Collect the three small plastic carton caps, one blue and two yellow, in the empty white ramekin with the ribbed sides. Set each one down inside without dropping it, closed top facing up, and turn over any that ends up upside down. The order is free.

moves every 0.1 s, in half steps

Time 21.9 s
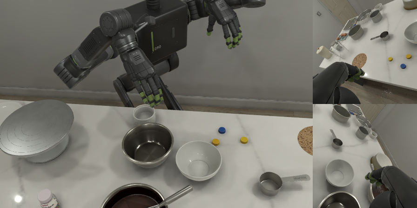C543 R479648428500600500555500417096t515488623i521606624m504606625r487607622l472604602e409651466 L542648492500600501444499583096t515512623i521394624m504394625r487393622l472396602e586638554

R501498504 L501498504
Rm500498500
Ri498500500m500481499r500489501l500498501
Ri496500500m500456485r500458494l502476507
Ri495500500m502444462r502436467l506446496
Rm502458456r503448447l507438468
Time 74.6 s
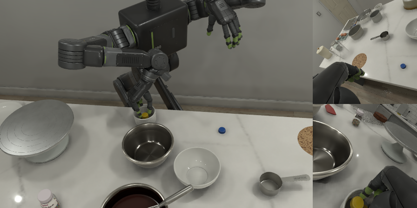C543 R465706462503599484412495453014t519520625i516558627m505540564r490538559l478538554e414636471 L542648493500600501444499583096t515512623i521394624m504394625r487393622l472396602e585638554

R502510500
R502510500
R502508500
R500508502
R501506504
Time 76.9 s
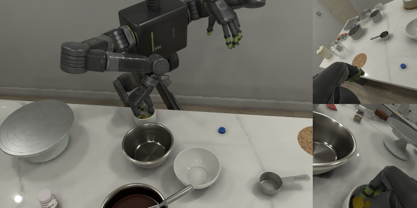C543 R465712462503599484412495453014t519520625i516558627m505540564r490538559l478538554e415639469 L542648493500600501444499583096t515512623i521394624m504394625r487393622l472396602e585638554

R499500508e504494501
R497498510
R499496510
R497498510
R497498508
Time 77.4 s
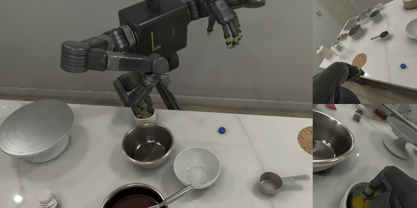C543 R464713464504599483412495453014t519520625i516558627m505540564r490538559l478538554e416638469 L542648493500600501444499583096t515512623i521394624m504394625r487393622l472396602e585638554

hold
R499496506
R500498502t498498500
Rt496497500m500500499
Rt495496500
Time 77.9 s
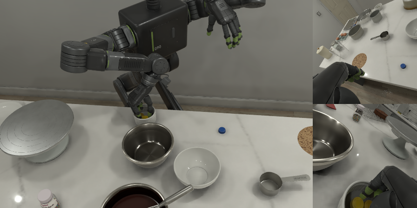C543 R464713464503599484412495453016t517517625i516557627m505540564r490538559l478538554e416638469 L542648493500600501444499583096t515512623i521394624m504394625r487393622l472396602e585638554

hold
Rt500499500
Rt503502500m500500501
Rt503504500
R500496502
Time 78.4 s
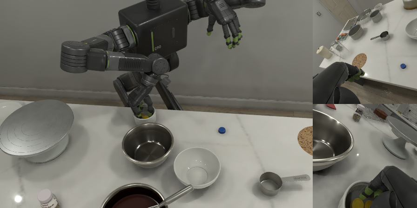C543 R464713464503599484412495453017t517516625i516556627m505540564r490538559l478538554e416638469 L542648493500600501444499583096t515512623i521394624m504394625r487393622l472396602e585638554

Rt502505499
Rt503506499
Rt503506499
Rt502506499
Rt500505500
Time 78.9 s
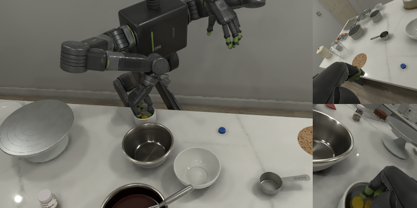C543 R464713464503599484412495453014t520520624i516557627m505540564r490538559l478538554e415638469 L542648493500600501444499583096t515512623i521394624m504394625r487393622l472396602e585638554

Rt499503500
R500496502
R498496500
R497496496
R497498494
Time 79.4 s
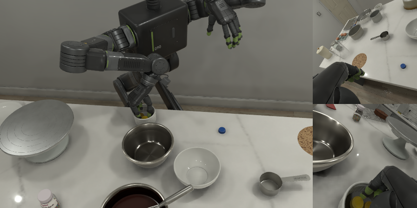C543 R464713463503599484412495453014t519520625i516557627m505540564r490538559l478538554e415638469 L542648493500600501444499583096t515512623i521394624m504394625r487393622l472396602e585638554

R497498496
R498498498
R500498498t498499500
Rt497498500
Rt495497500
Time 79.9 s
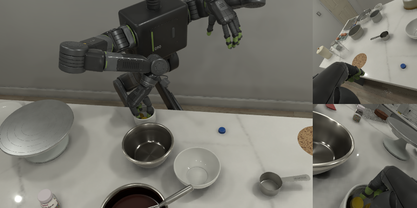C543 R463713462503599484412495453015t518519625i516557627m505540564r490538559l478538554e414638469 L542648493500600501444499583096t515512623i521394624m504394625r487393622l472396602e585638554

hold
R501500504t498500500m500500499
Rt502502500
R500500502t502504500
R500498502t502506500m500499499
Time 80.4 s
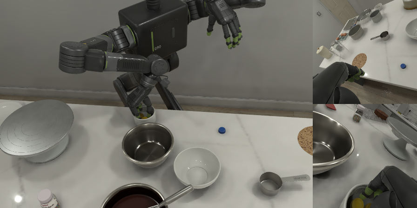C543 R463713462503599484412495453016t516517625i516556627m505540563r490538559l478538554e414639469 L542648493500600501444499583096t515512623i521394624m504394625r487393622l472396602e585638554

Rt502507500m500499500
Rt502506500
Rm501500501
Rt502503500m501501502
Rt501501499
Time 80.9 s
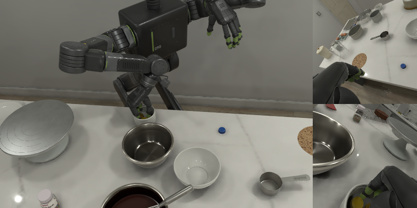C543 R463713462503599484412495453014t518520625i516557627m506540564r490538559l478538554e414639469 L542648493500600501444499583096t515512623i521394624m504394625r487393622l472396602e585638554

hold
R500496502
Rt498500500m499500499
Rt497499500m499500498
Rt497499500
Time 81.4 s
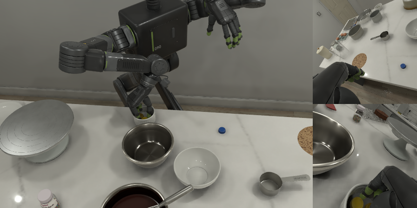C543 R463712462503599484412495453015t518518625i516557627m506540564r490538559l478538554e414638469 L542648493500600501444499583096t515512623i521394624m504394625r487393622l472396602e585638554

hold
Rt500501500m500500501
Rt502502500
hold
Rt504489500
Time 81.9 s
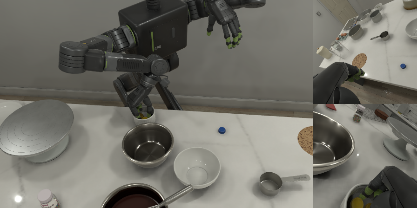C543 R463712462503599484412495453016t517517625i516556627m505540564r490538559l478538554e414638469 L542648493500600501445499583096t515512623i521394624m504394625r487393622l472396602e585638554

Rt504489500
Rt503490499
Rt499496499i500501500
Rt497500500
Rt495502500
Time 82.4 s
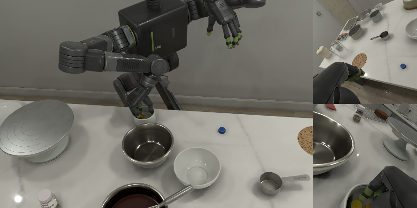C543 R463712462503599484412495453025t519507624i517553626m505540564r490538559l478538554e414638469 L542648493500600501444499583096t515512623i521394624m504394625r487393622l472396602e585638554

hold
Rt499502500
Rt501501500
Rt502501500
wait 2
R501494504
R500488502
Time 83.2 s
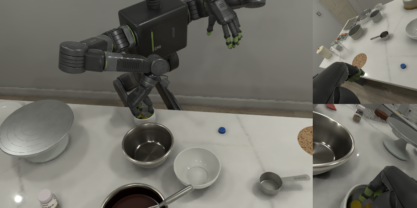C543 R463712462503599484412495453022t518510624i517552626m505540564r490538559l478538554e414638469 L542648493500600501444499583096t515512623i521394624m504394625r487393622l472396602e585638554

R500480502
R498474502
R499468504
R501466504
R503464504
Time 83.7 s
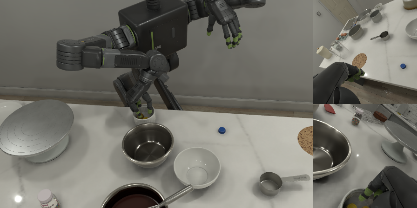C543 R463707462504599483412495453022t518510624i517552626m505540564r490538559l478538554e412636471 L542648493500600501444499583096t515512623i521394624m504394625r487393622l472396602e585638554

R503466504
R504466503
R504470503
R504476503
R503484504
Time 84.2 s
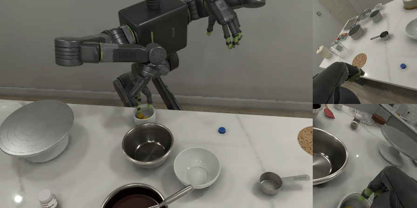C543 R464700462504599484412495453022t518510624i517552626m505540564r490538559l478538554e411634472 L542648493500600501444499583096t515512623i521394624m504394625r487393622l472396602e585638554

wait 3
Rt500499500
Rt501496500
hold
hold
Rt500498500
hold
Rt500498500
hold
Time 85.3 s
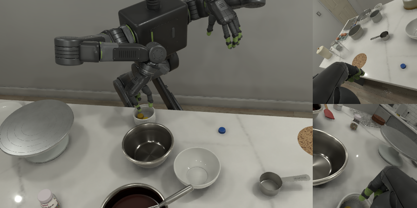C543 R464699462503599484412495453027t518505624i517553626m505540564r490538559l478538554e411634473 L542648493500600501444499583096t515512623i521394624m504394625r487393622l472396602e585638554

hold
R510494501500496500500
R522492497500490500500
R539488491500480500500
R553484487500472500500e528484500
R562484484502466500500
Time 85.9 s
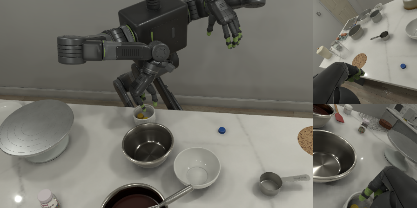C543 R469698461505599484416495445027t518504624i517553626m505540564r490538559l478538554e415632472 L542648493500600501444499583096t515512623i521394624m504394625r487393622l472396602e585638554

R566484483500464498500
R566488483500464498500
R564490483500462498500
R560492484500462500500
R559494486500462498500
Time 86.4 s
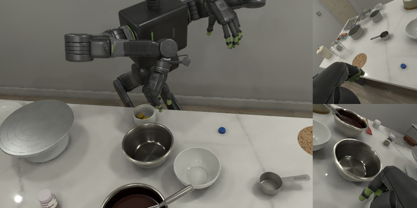C543 R486695456510599488439496421028t518504624i517553626m505540564r490538559l478538554e421631471 L542648493500600501444499583096t515512623i521394624m504394625r487393622l472396602e585638554

R555498487500462498500
R551498487500462498500e510500497
R547500486500464500500
R547500486500464500500
R547504486500462500500
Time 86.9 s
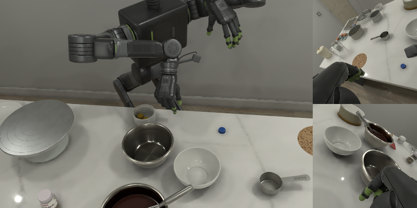C543 R498695453513599492466497406028t518504624i517553626m505540564r490538559l478538554e424631470 L542648493500600501444499583096t515512623i521394624m504394625r487393622l472396602e586637554

R547502486500462498500
R545502488502462498500
R543502488502464498500
R543504486500464498500
R544506484500464500500
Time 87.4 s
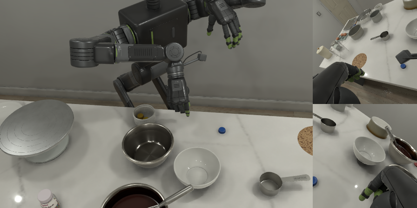C543 R509697450515599497496498400028t518504624i517553626m505540564r490538559l478538554e425635468 L542648493500600501444499583096t515512623i521394624m504394625r487393622l472396602e586638554

R546506484500462500500
R547508486500462498500
R549508487500462498500
R553508487500462498500
R559508486500462500500e529512492
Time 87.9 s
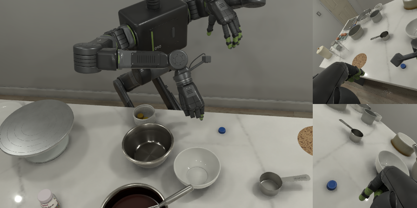C543 R519699446515599502524498403028t518504624i517554626m505540564r490538559l478538554e428639466 L542648493500600501444499583096t515512623i521394624m504394625r487393622l472396602e586637554

R564512483500464500500
R570516481500464500500
R572522478502464498500
R564526483502466498500
R553530487500472498500
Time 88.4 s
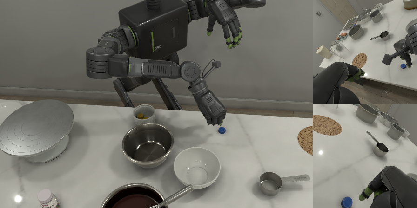C543 R537704441513599508554500416028t518504624i517554626m505540564r490538559l478538554e438644464 L542648493500600501444499583096t515512623i521394624m504394625r487393622l472396602e585638554

R533530494500480500500
R520528497500488500500
R508516501
hold
hold
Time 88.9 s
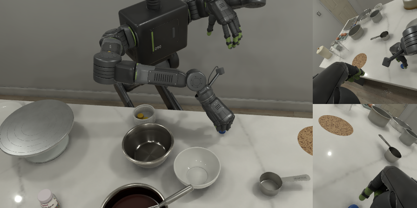C543 R542709440512599510563500422028t518504624i517554626m505540564r490538559l478538554e442648463 L542648493500600501444499583096t515512623i521394624m504394625r487393622l472396602e585638554

R498498502
hold
R498500502
R498500502
R498502502
R498504502
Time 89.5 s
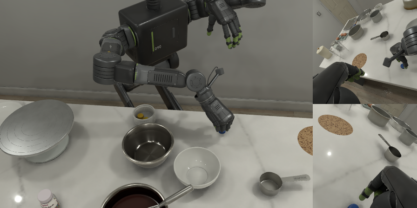C543 R541710440512599509562500422028t518504624i517554626m505540564r490538559l478538554e442648463 L542648493500600501444499583096t515512623i521394624m504394625r487393622l472396602e585638554

R496508503
R496508503
R496508503500500498500
R499508504
R499510504
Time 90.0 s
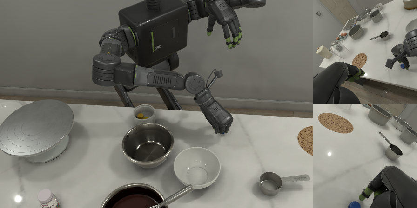C543 R541712440513599510562499422028t518504624i517554626m505540564r490538559l478538554e441649462 L542648493500600501444499583096t515512623i521394624m504394625r487393622l472396602e585638554

R501510504
R500510502
R500508502
R500506500
R500504502
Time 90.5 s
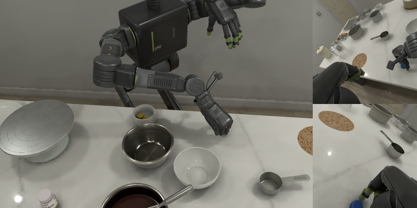C543 R541715440513599510562499422028t518504624i517554626m505540564r490538559l478538554e441651462 L542648493500600501444499583096t515512623i521394624m504394625r487393622l472396602e585638554

R500502502
hold
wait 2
Rt499512500
hold
Rt499511500
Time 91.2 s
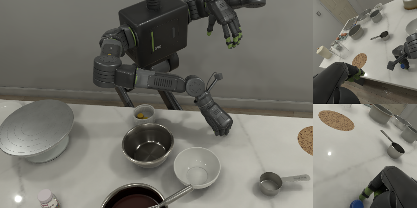C543 R541716440513599510562499422021t518512625i517554626m505540564r490538559l478538554e441651462 L542648493500600501444499583096t515512623i521394624m504394625r487393622l472396602e585638554

Rt499511499
Rt499511499
hold
Rt500507500
Rt502504500
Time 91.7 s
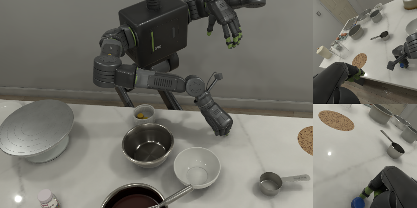C543 R541716440513599510562499422015t517519624i516557627m505540564r490538559l478538554e441651462 L542648493500600501444499583096t515512623i521394624m504394625r487393622l472396602e585638554

hold
Rt501502500
Rt501501500
hold
hold
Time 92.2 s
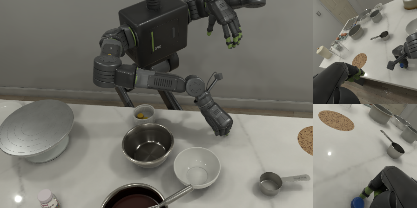C543 R541716440513599510562499422015t518519625i516557627m505540564r490538559l478538554e441651462 L542648493500600501444499583096t515512623i521394624m504394625r487393622l472396602e585638554

R500488502e503488504
R498474502 Le500502500
R494454503t499499500e493476505
R485448508t498498500 Le499510496
R472428514498498498500t497497500e465462511
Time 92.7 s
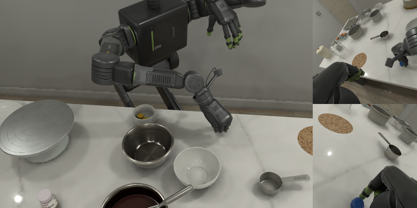C543 R540708440514599509562499422017t518517625i516556627m505540564r490538559l478538554e440647463 L542648493500600500444500583096t515512623i521394624m504394625r487393622l472396602e586636554

R453440526t497498500
R443444528498496500500t499499500
R439460530t501501500
R435478529500494500500t502503500
R433484527500494500500
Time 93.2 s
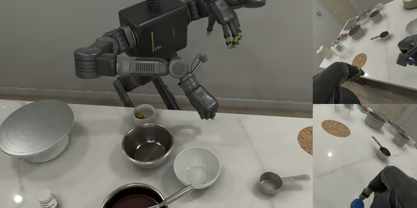C543 R527698446514599508564498424018t517515625i517555627m505540564r490538559l478538554e425643465 L542648493500600501445499583096t515512623i521394624m504394625r487393622l472396602e585638554

R427488528500494500500t502505500
R423486528500494500500t502505500
R421488529500494500500t502505500e418510523
R419490529500494500500
R419494531500494500500
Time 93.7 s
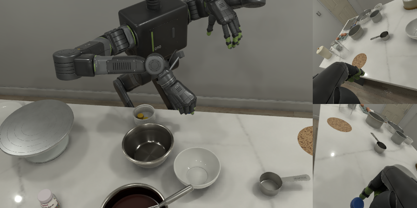C543 R508695452514599509568497427015t519518625i516556627m505540564r490538559l478538554e405645470 L542648493500600501445499583096t515512623i521394624m504394625r487393622l472396602e585637554

R419496531500494500500t500501499
R421496529
R423498530
R426500532
R426502534
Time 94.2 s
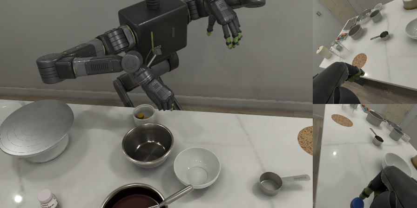C543 R489695458514599509570496429016t519517624i516556627m505540564r490538559l478538554e386654478 L542648493500600501444499583096t515512623i521394624m504394625r487393622l472396602e586638554

R426506532
R425508528
R435512525
R447514523
R464518519
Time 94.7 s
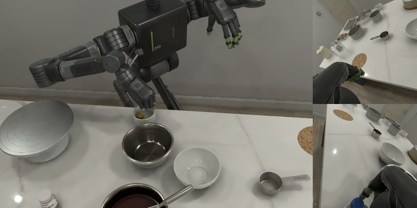C543 R474698464514599509570496428016t519517624i516556627m505540564r490538559l478538554e372667490 L542648493500600501444499583096t515512623i521394624m504394625r487393622l472396602e586638554

R477516511
R491510505
hold
hold
R502498502498500500500
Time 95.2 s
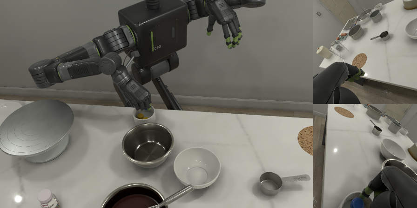C543 R470701466514599509570497429016t519517624i516556627m505540564r490538559l478538554e370670493 L542648493500600501444499583096t515512623i521394624m504394625r487393622l472396602e586638554

hold
hold
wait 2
R500500502
R500504502
R501508504
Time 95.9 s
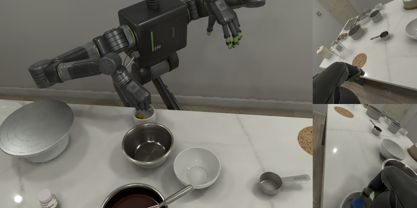C543 R470701466514599508570496429016t519517624i516556627m505540564r490538559l478538554e370670493 L542648493500600501444499583096t515512623i521394624m504394625r487393622l472396602e586638554

R503510504
R503512504
R503512504
R503512504
R502510502
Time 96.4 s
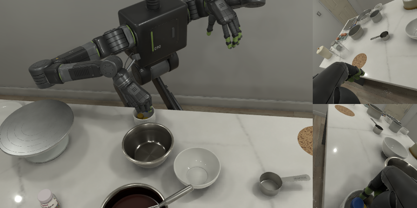C543 R470704466514599508570496429016t519517624i516556627m505540564r490538559l478538554e370671494 L542648493500600501444499583096t515512623i521394624m504394625r487393622l472396602e586638554

R502510502
R503510504
R503512506
R501512504
R500510502
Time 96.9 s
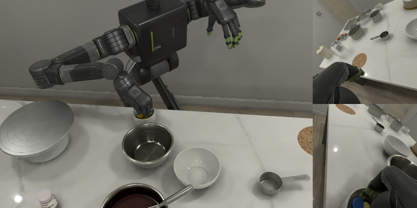C543 R470708466514599508570496429016t519517624i516556627m505540564r490538559l478538554e369671494 L542648493500600501444499583096t515512623i521394624m504394625r487393622l472396602e586638554

R500508502
R501508504
R501506504
R502506502
R502504502
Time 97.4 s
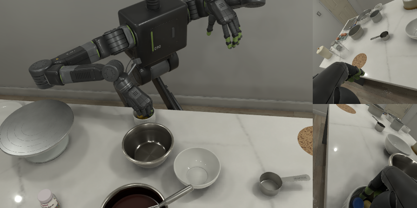C543 R470710467514599508570496429016t519517624i516556627m505540564r490538559l478538554e369672495 L542648493500600501444499583096t515512623i521394624m504394625r487393622l472396602e586638554

R502504502
R500502502
R500502502
R500502502
R500502502
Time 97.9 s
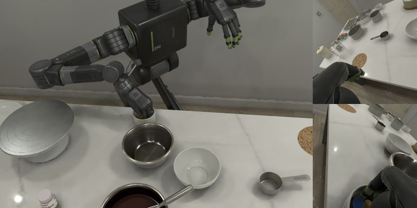C543 R470711466514599508570496429016t519517624i516556627m505540564r490538559l478538554e369672495 L542648493500600501444499583096t515512623i521394624m504394625r487393622l472396602e586638554

hold
R500500502
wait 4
R502498500
R504500499
R504502499
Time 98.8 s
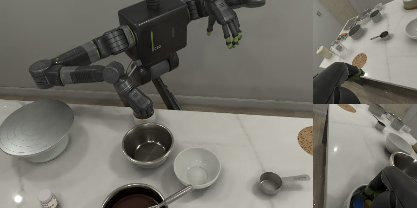C543 R470712466514599508570496429016t519517624i516556627m505540564r490538559l478538554e369672495 L542648493500600501444499583096t515512623i521394624m504394625r487393622l472396602e586638554

R502502500
R502502498
R501500496
hold
R500498498
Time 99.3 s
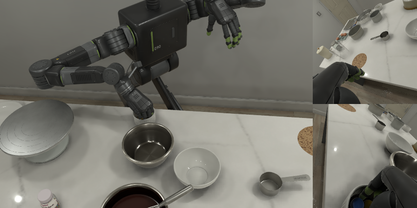C543 R470712465514599508570496429016t519517624i516556627m505540564r490538559l478538554e369671494 L542648493500600501444499583096t515512623i521394624m504394625r487393622l472396602e586638554

R500500500
R500500498
hold
R500498502
hold
R502498502
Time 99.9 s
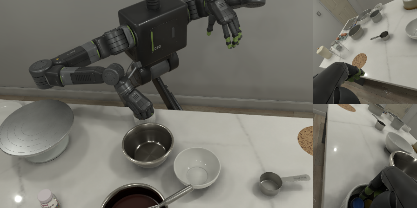C543 R470713465514599508570496429016t519517624i516556627m505540564r490538559l478538554e369672494 L542648493500600501444499583096t515512623i521394624m504394625r487393622l472396602e586638554

hold
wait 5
Rt500489500
Rt501490500m500500499
Rt501490499
R500496502t500495499i500501500
